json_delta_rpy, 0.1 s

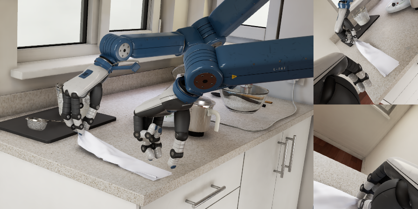R 573 -699 69, 1 0 -100, 97 -24 2, 0, tips 21 59 176, 33 75 178, 8 76 177, -15 60 82, -31 58 74. L 688 -319 110, 0 0 -100, 26 97 0, 45, tips 22 -33 177, 34 -99 178, 9 -100 178, -14 -58 94, -30 -56 84. Camera 1674 309 532, -81 -54 -24, -57 82 8

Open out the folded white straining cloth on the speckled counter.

{"right": {"position": {"x": -3.0, "y": 1.6, "z": 7.2}, "rotation": {"roll": 0.0, "pitch": 0.1, "yaw": -0.5}}}
